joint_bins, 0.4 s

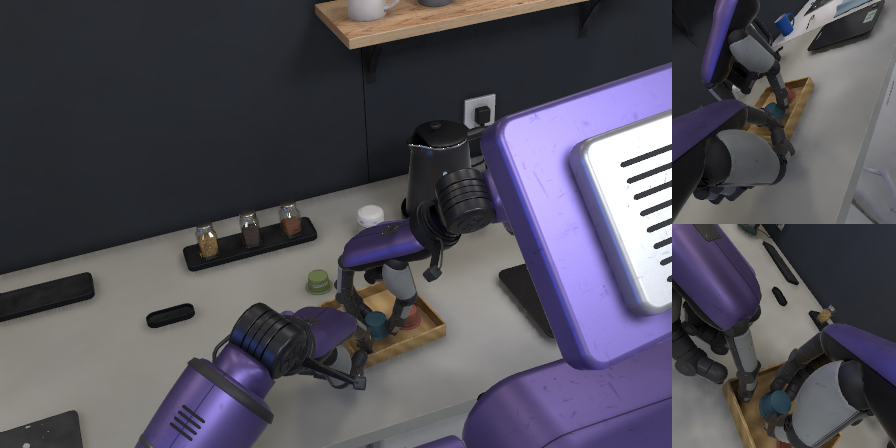R joints 92 16 -87 100 60 -64 48, 728 133 44, 2 4 -100, 74 67 4, 34, tips 26 48 217, 42 109 220, 11 108 219, -17 75 98, -39 74 89. L joints 39 51 -31 136 55 -79 23, 608 255 8, 7 -5 -100, -80 60 -8, 0, tips 57 -137 165, 50 -193 212, 9 -70 112, -18 -66 102, -39 -66 96. Torso joints 406. Camera -354 505 1069, 79 -23 -57, -32 -94 -7

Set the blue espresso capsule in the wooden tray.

126 128 127 128 125 129 128 29 128 128 128 128 128 128 128 128 128 128 128 128 128 128 128 128 128 128 128 128 128 128 0 128 128 128 128 128 129 128 128 128 128 128 128 128 128 128 128
